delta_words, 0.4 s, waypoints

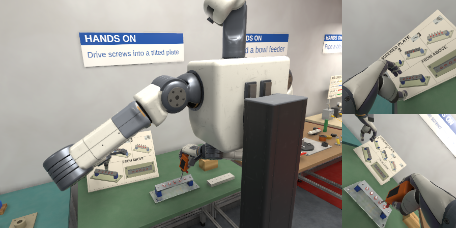R 47 488 886, -19 88 43, -59 -45 67, 36, tips 14 23 124, 20 73 126, 4 74 126, -13 66 122, -28 68 109. L -375 507 945, -16 91 39, 32 42 -85, 50, tips 15 -14 124, 23 -79 126, 6 -79 125, -10 -40 66, -21 -39 59. Base. Camera 701, -1 26 97, 100 5 0

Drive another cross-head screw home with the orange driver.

R right 1 down 1 tipaway 1 tipleft 1 close 15t505543481i500472491m500483494r500499499l500500500 L right 0 open 1t500500500i500500500r500500499l500500500 B500500500
